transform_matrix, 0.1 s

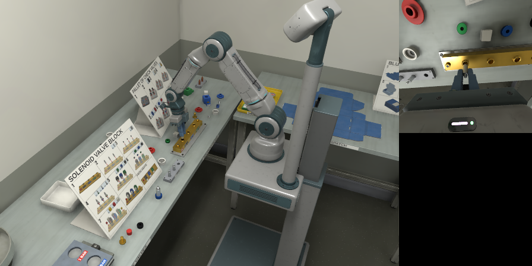R 491 -22 85, -17 0 -98, 3 -100 0, 12. Base. Camera -176 1230 1148, 33 -73 -60, -91 -42 1
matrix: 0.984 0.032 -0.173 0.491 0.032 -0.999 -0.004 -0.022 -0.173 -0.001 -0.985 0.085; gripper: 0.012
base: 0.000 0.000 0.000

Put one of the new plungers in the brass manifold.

matrix: 0.984 0.032 -0.173 0.491 0.032 -0.999 -0.004 -0.022 -0.173 -0.001 -0.985 0.082; gripper: 0.000
